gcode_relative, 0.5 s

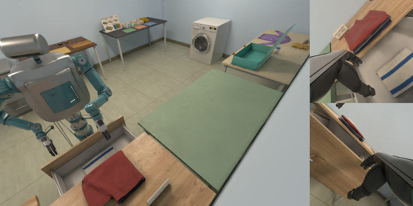R 227 -243 762, 37 0 -93, 93 0 37, 84, tips 15 -3 124, 21 96 125, 4 96 125. L 464 99 883, -14 0 -99, -99 -1 14, 83, tips 15 2 124, 21 -96 125, 4 -96 125. Base. Camera 1231 -15 1745, -58 46 -67, 67 74 -7

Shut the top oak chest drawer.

T1 G91 G1 X2.4 Y0.7 Z-49.3 A-0.2 B-3.4 C0.1 S83.9
T2 G91 G1 X0.0 Y0.0 Z0.0 A0.0 B0.0 C0.0 S83.2
